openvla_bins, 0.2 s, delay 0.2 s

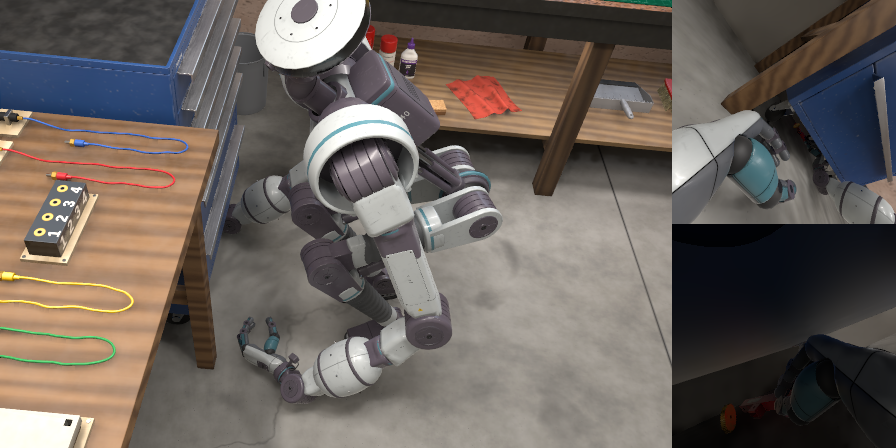R -613 -29 2322, -90 43 1, -42 -90 9, 3, tips 20 42 153, 30 56 149, 5 75 155. L -229 300 1991, -5 -72 70, 99 -10 -4, 34, tips 21 -31 153, 30 -85 155, 6 -85 155. Base. Camera 1734, 7 -69 -72

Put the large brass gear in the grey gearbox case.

131 130 126 128 128 128 0 128 128 128 128 128 128 128 128 128 128 128 128 128 128 128 72 128 128 128 128 128 128 128 128 128 128 128 128
